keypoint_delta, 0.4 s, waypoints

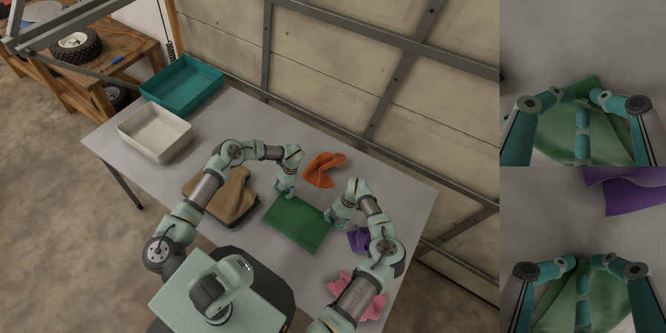R 350 1109 472, -14 99 -9, -59 -16 -79, 21, tips 0 -19 147, 17 9 147, -16 10 147. L 153 1109 608, -5 99 -16, 58 16 80, 21, tips 0 18 147, 16 -10 146, -16 -9 147. Base. Camera 1959, 0 83 56, 100 0 0

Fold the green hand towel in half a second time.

R489498503548497524542511516t500500500i500500500m500500500 L502499496505495546509509552t500500500i500500500m500499499 B500500500
